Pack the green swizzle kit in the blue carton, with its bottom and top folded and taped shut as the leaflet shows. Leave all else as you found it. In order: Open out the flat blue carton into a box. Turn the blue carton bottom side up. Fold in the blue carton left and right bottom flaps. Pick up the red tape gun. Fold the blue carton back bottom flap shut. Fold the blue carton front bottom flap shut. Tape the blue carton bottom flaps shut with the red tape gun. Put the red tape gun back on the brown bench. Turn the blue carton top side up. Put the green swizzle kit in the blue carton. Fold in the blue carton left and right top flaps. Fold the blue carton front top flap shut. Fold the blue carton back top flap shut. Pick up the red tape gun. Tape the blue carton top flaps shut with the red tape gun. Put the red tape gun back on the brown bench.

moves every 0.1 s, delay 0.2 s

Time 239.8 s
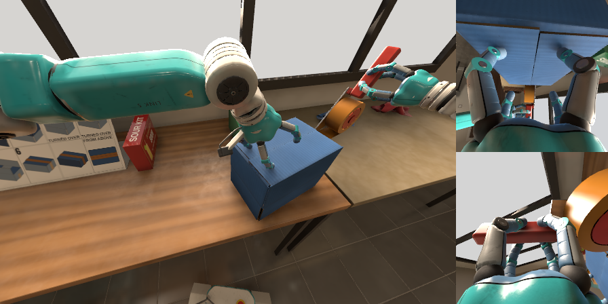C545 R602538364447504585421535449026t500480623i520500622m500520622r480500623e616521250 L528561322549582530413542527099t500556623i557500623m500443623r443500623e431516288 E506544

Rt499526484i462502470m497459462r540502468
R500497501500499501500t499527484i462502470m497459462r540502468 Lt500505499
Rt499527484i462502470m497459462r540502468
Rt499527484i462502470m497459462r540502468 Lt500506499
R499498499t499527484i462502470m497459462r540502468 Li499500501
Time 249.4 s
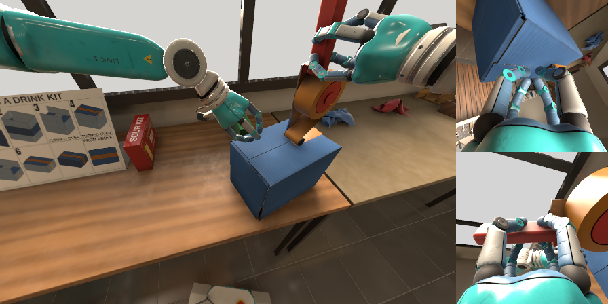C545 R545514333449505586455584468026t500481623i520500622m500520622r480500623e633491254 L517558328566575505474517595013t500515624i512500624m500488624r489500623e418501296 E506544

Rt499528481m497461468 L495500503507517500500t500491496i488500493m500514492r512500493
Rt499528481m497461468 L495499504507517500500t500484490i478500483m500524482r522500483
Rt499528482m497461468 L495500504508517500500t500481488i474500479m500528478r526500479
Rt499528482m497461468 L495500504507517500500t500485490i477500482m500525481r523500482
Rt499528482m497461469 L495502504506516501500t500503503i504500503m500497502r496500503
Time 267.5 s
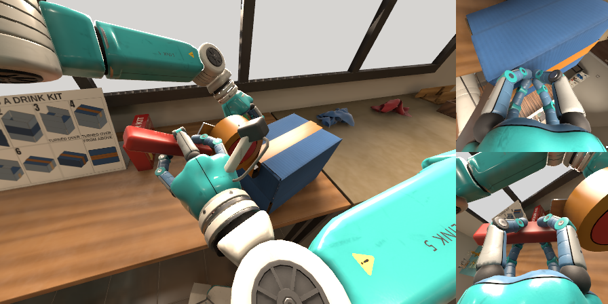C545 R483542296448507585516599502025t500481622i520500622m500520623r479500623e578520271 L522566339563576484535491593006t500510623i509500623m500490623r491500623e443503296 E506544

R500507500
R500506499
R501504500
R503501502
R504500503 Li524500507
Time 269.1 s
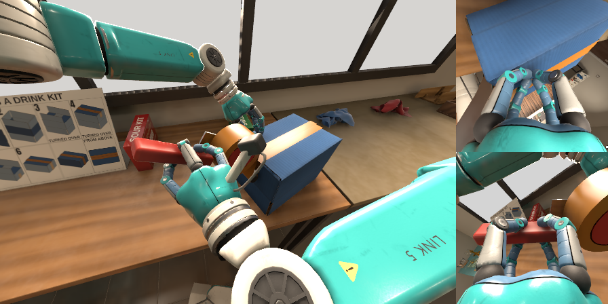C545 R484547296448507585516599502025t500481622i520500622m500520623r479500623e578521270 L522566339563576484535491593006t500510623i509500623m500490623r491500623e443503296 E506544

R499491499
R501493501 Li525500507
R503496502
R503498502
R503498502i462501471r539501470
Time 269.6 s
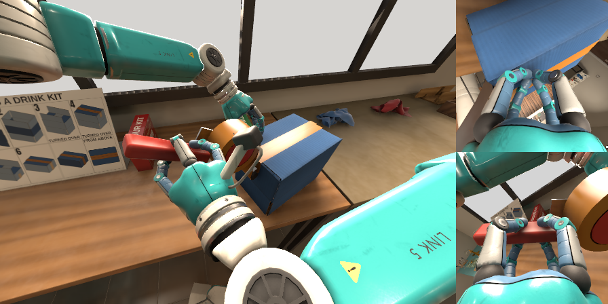C545 R483544296448507585517599503025t500481622i520500622m500520623r479500623e577521271 L522566339563576484535491593006t500510623i509500623m500490623r491500623e443503296 E506544

R504498502i462501471r539501470
R505498502i462501471r539501470
Ri462501471m500460464r539501470
Ri462501471r539501470
Ri462501471r539501470
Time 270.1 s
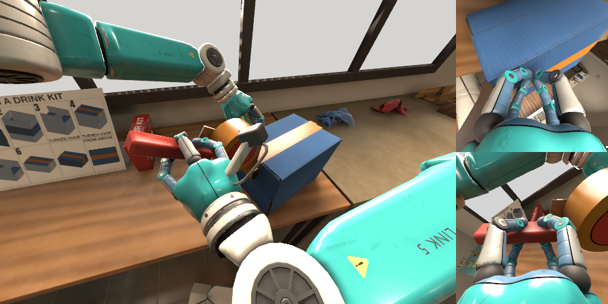C545 R484543296447507585516599502025t500481622i520500622m500520623r479500623e579520271 L522566339563576484535491593006t500510623i509500623m500490623r491500623e443503296 E506544

Ri462501471r539501470
R502500502i462501471r539501470
R499499500i462501471r539501470
R496499498i462501471r539501470
R498498499500500500500i462501471r539501470
R503499502499500503500i462501471r539501470
R507499504498500504500i462502471r539501470
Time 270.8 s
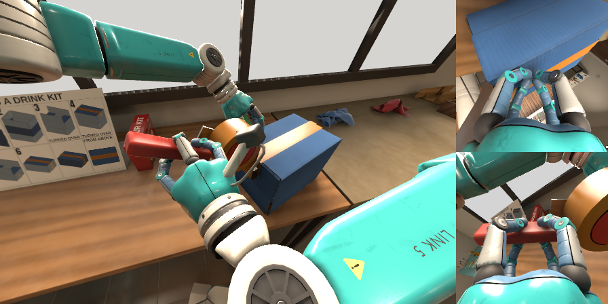C545 R483544296448507585516599502025t500481622i520500622m500520623r479500623e578521271 L522566339563576484535491593006t500510623i509500623m500490623r491500623e443503296 E506544

R507498504497500504500i462502471r539502470e508497502
R508496505497500505500i462502471r539502470
R509493506497500506500i462502472r539502470
R511492506496500506500i462502472r539502470
R511491506496500505500i462502472r539502470
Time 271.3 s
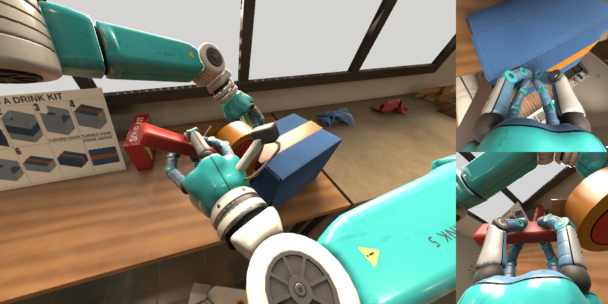C545 R487543298447506585506600496025t500481622i520500622m500520623r479500623e582520270 L522566339563576484535491593006t500510623i509500623m500490623r491500623e443503296 E506544

R510491506497500505500i462502472r539502470
R509491507497500506500i462502471r539502470
R509491506497500506500i462502471r539502470
R510491505497500505500i462502471r539502470
R509493505498500504500i462502471m500460463r539502470
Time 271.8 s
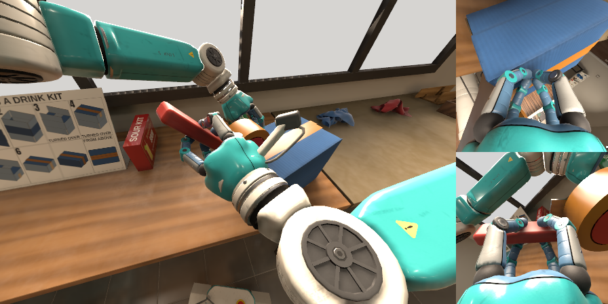C545 R492539301446506584493599488025t500481622i520500622m500520623r479500623e589518271 L522566339563576484535491593006t500510623i509500623m500490623r491500623e443503296 E506544

R508494505499500503500i462502471r539502470
R508495505499500502500i462502471r539502470
R509496505499500501500i462502471r539502470
R510497506499500501500i462502471r539502470
R510499507500501500500i462502471r539502470e508493502
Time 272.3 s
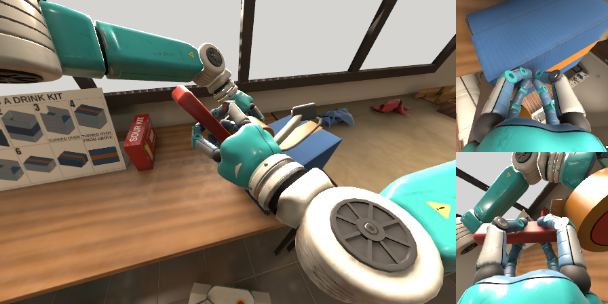C545 R496537303445506583486598484025t500481622i520500622m500520623r479500623e594516270 L522566339563576484535491593006t500510623i509500623m500490623r491500623e443503296 E506544

R509500506t500530478i462502472r539502470 Li525500507
R507502505501501497500i462502472r539502470
Ri462502472r539502470
Ri462502472r539502470
R504503503i462502472r539502470 Li525500506
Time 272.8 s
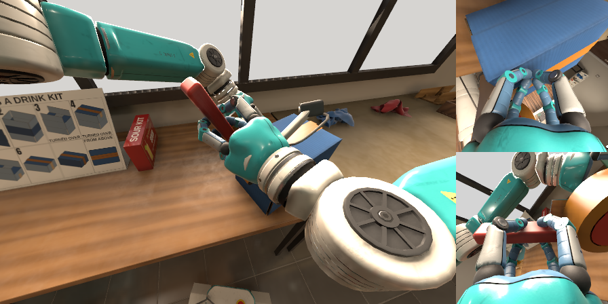C545 R498536305444506583481596481025t500481622i520500622m500520623r479500623e597514271 L522566339563576484535491593006t500510623i509500623m500490623r491500623e443503296 E506544

R499505500503501494500i462502472r539502470
R494507497504501493500i462502472r539502470
R490508494504501492500i462502472r539502470
R488507492504501492500i462502472r539502470
R490506493504500494500i462502472r539502471
R493506496503500496500i462502472r539502471
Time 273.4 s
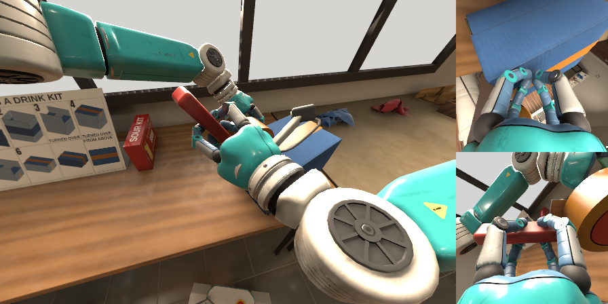C545 R495538303446506584487598484025t500481622i520500622m500520623r479500623e593516270 L522566339563576484535491593006t500510623i509500623m500490623r491500623e443503296 E506544

R496507497502499496500i462502472r539502471
R497506497502499497500i462502472r539502471
R499503499502500498500i462502472r539502471 Li525500507
R501500501i462502472r539502471
R503498502i462502472m499459462r539502470
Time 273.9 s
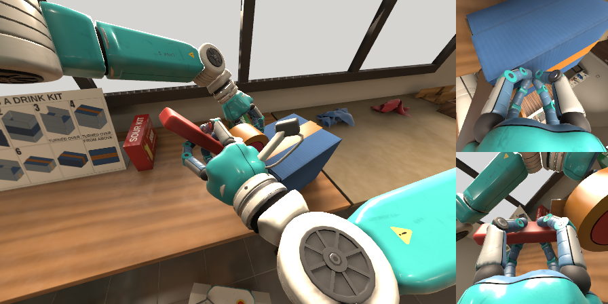C545 R492542301446507584494599488025t500481622i520500622m500520623r479500623e589519270 L522566339563576484535491593006t500510623i509500623m500490623r491500623e443503296 E506544

R503498502i462502472m499459462r539502470
R503498502i462502472m499459462r539502470
R504499503i462503472m499459462r539502470
R504499503i462503472m499459462r539503470
Ri462503472m499459462r539503470
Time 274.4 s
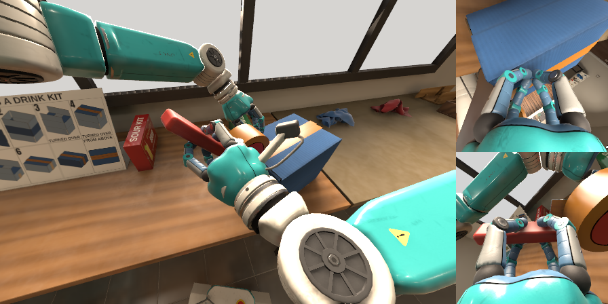C545 R492543301446506584493599488025t500481622i520500622m500520623r479500623e589519269 L522566339563576484535491593006t500510623i509500623m500490623r491500623e443503296 E506544

Ri463503472m499459462r539503470
Ri463503472m499459462r539503470 Li525500507
R503500502i463503472m499459462r539503470
R501500501502501497500i463503473m499459462r539503471
R498501500502501495500i463503473m499459462r539503471
R496501499503500495500i463503473m499459462r539503471
R496501499503500495500i463503473m499459462r539503471
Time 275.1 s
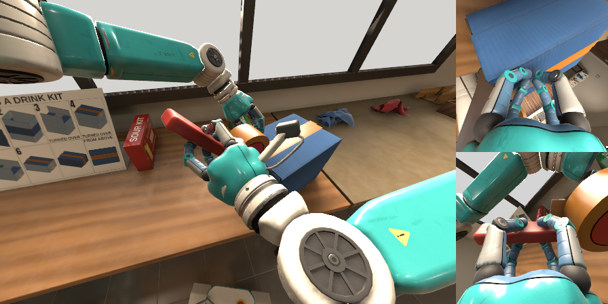C545 R492543301446506584493599489025t500481622i520500622m500520623r479500623e589519269 L522566339563576484535491593006t500510623i509500623m500490623r491500623e443503296 E506544

Ri463503473m499459462r539503471
R502498501i463503473m499459462r539503471
R504497502i463503473m499459462r539503471
Ri463503473m499459462r539503471
R503498502i463503473m499459462r539503471
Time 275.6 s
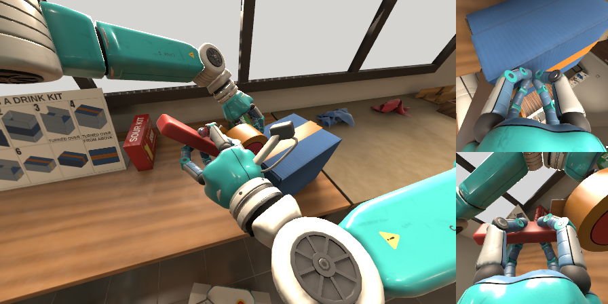C545 R491544301446507584498600491025t500481622i520500622m500520623r479500623e588519270 L522566339563576484535491593006t500510623i509500623m500490623r491500623e443503296 E506544

Ri463503473m499459462r539503471
R503499502i463503473m499459462r539503471
Ri463503473r539503471
Ri463503473r539503471
R501496501i463503473r539503471
R500494500501500499500i463503473m499459461r539503471
R498492499i463503473m499459461r539503471
R497491498500500500500i463503473m499459461r539503471e496497504
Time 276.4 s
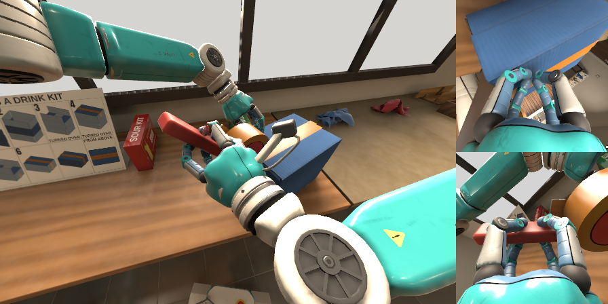C545 R491543301446507584497599490025t500481622i520500622m500520623r479500623e588519270 L522566339563576484535491593006t500510623i509500623m500490623r491500623e443503296 E506544

R501488501499500502500i463503473m499459461r539503471
R506486504498500504500i463503473m499459461r539503471
R510486506497500505500i463503473m499459461r539503471
R510485505497500505500i463503473m499459461r539503471
R509485506497500505500t500529479i463503473m499459461r539503471
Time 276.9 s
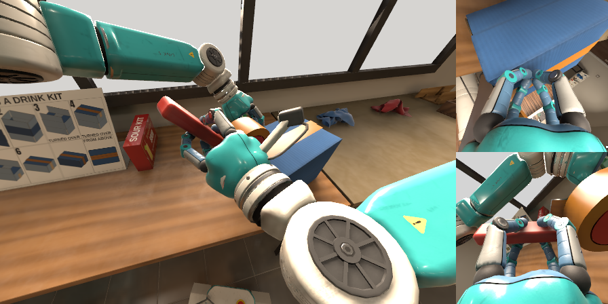C545 R492538301446506584493599488025t500481622i520500622m500520623r479500623e590517271 L522566339563576484535491593006t500510623i509500623m500490623r491500623e443503296 E506544

R509487506497500505500i463503473m499459461r539503471
R507491504498500503500i463503473m499459461r539503471
R505494503i463503473m499459461r539503471
R504496503500500500500i463503473m499459461r539503471
R504497503i463503473m499459461r539503471
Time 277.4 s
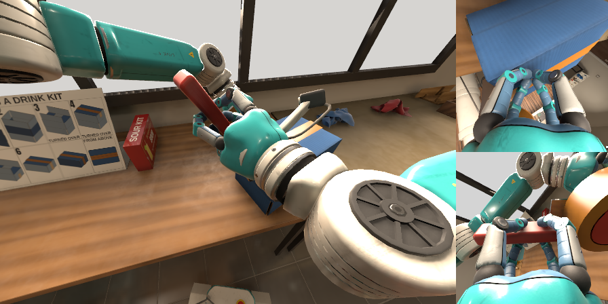C545 R497533304445506583483597482025t500481622i520500622m500520622r479500623e596514271 L522566339563576484535491593006t500510623i509500623m500490623r491500623e443503296 E506544

R504497503500500500500i463503473m499459461r539503471
R505497503i463503473m499459461r539503471
Ri463503473m499459461r539503471
Ri463503473m499459460r539503471
Ri463503473m499459460r539503471
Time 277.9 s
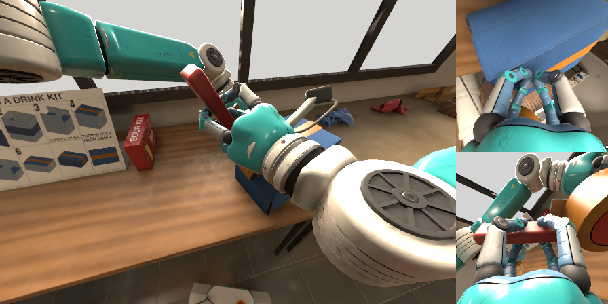C545 R499532305445506583481596480025t500481622i520500622m500520623r479500623e598513271 L522566339563576484535491593006t500510623i509500623m500490623r491500623e443503296 E506544

Ri463503473m499459460r539503471
Ri463503473m499459460r539503471 L497503499t500504500i529500506m500496500r496500500
R500499501i463503473m499459460r539503471 L490490503t500513500i539500504m500488500r487500500
R499499500i463503473m499459460r539503471 L481476507t500520500i550500499m500480500r479500500
R497499498i463503473m499459460r539503471 L473470508t500520500i549500494m500479500r479500500
R495498496502500498500i463503473m499459460r539503471 L470470504i532500492
R495497495502500498500i463503473m499459460r539503471 L469470500t500506500i492500498
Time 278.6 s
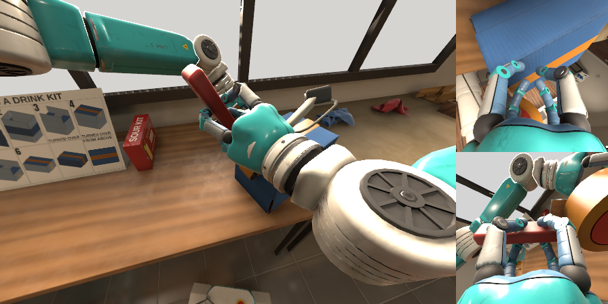C545 R499532306445506583481596480025t500481622i520500622m500520622r479500623e598513271 L518561340562577484535492593027t500521623i534500627m500481623r481500623e438501297 E506544

R495497495i463503473m499459460r539503471 L468470498i476500501
R494497495501500498500i463503473m499459460r539503471 L468472498499499500500i475500502
R494498495i463503473m499459460r539503471 L468475498497498500500
R495498495i463503474m499459460r539503471 L470478496496496500500i493500500
R495498495501500499500i463503474m499459460r539503471 L473479495494494500500
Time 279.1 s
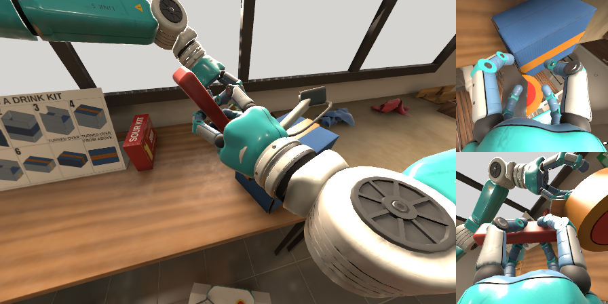C545 R496532304445506583483597482025t500481622i520500622m500520622r479500623e595514271 L502546341562577484534492594054t500534623i541500623m500466623r466500623e418494299 E506544

R495497495501500498500i463503474m499459460r539503471 L476480493492493500500
R495497495i463503474m499459460r539503471 L479483492491492500500
R495497496i463503474m499459460r539503471e494500503 L480485491490490500500
R495497496501500499500i463503474m499459460r539503471 L481486491488488499500
R495497496i463503474m499459460r539503471 L482486491488488499500
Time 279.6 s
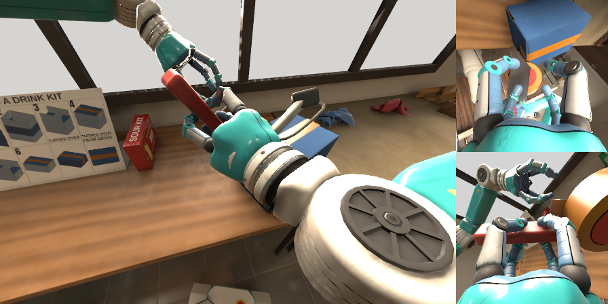C545 R494532302445507584485597482025t500481622i520500622m500520622r479500623e593515271 L488536339564575482523503597054t500534623i534500623m500466623r466500623e403489296 E506544

R496497496501500498500i463503474m499459460r539503471 L482486492488488500500
R497498496i463503474m499459460r539503471 L482486492488488500500
R496497497501500498500i463503473r539503471 L483487491488488500500
R488496500501496494500i463503473m499459459r539503471 L483487491488488500500
R481494503501491489500i463504473m499459459r539503471 L482486491488488500500
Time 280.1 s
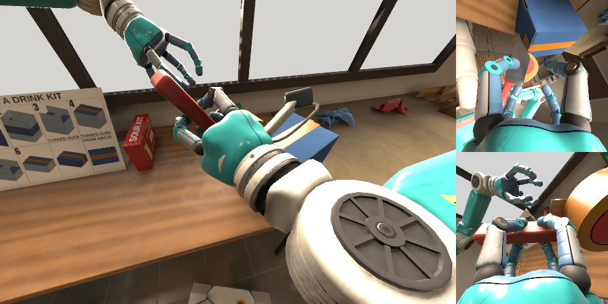C545 R491532301446507584486597482025t500481622i520500622m500520622r479500623e590516272 L478530335569570481501525597054t500534623i534500623m500466623r466500623e392486292 E506544

R478493505501489487500i463504473m499459459r539503471 L481486491488488499500
R478493505501489486500i463504473m499459459r539503471 L481486490488488499500
R480492505501489486500i463504474m499459460r539503472 L482486490488489500500
R481491505501489486500i463504474m499459460r539503472e487465520 L482486491488489500500
R484491506501489486500i463504473m499459459r539503471 L482486491488488500500
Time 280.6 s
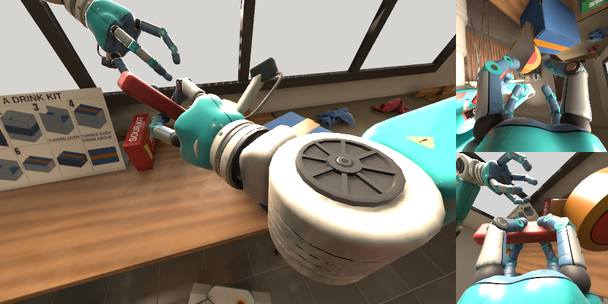C545 R482530302436517575505598482025t500481622i520500622m500520622r479500623e585507279 L468523330574566483480546587054t500534623i534500623m500466623r466500623e381482285 E506544

R487491506501489486500i463504473m499459459r539503471 L482486492488488500500
R491491507501489486500i463504473m499459459r539503471 L483486492488488500500
R495491508501489487500i463504473m499459459r539503471 L483486491488488499500
R499492509501489487500i463504473m499459459r539503471 L483486490488488499500
R502495508501489486500i463504473m499459459r539504471 L482487490488488500500
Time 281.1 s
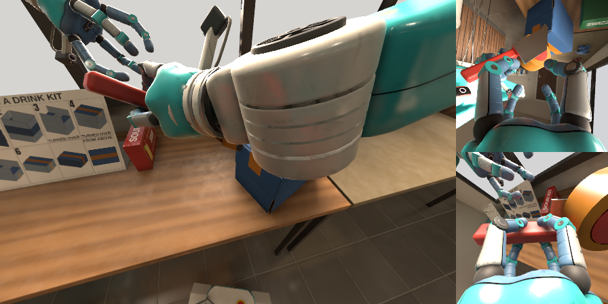C545 R474528305428533561532594487025t500481622i520500622m500520622r479500623e579488288 L459517326577562485462563568054t500534623i534500623m500466623r466500623e373477278 E506544

R506497509501490486500i463504473m499459459r539504471 L482487490488488500500
R510499511501490486500i463504473m499459459r539504471 L481487490488488500500
R514500511501489486500i463504474m499459460r539504472 L481486491488488500500
R517501512502489486500i463504474m499459460r539504472 L483486492489489500500
R518502512502489486500i463504473m499459459r539504471 L490491494493493499500
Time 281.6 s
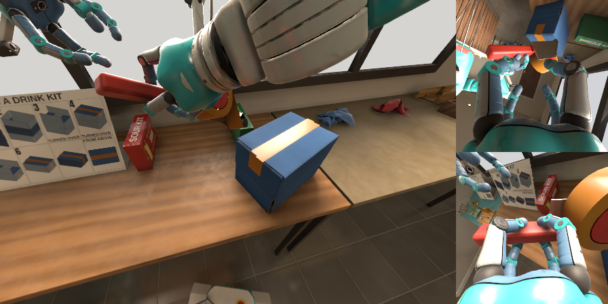C545 R475527311427550546555584496025t500481622i520500622m500520622r479500623e578467291 L449510322580558490450576542054t500534623i534500623m500466623r466500623e365470268 E506544

R518503512501489486500i463504473m499459459r539504471 L497496497
R518503513501489486500i463504473m499459459r539504471
R518503512501489487500i463504473m499459459r539504471
R518503511501490487500t500529480i463504473m499459459r539504471
R519503511502490486500i463504473m499459459r539504471
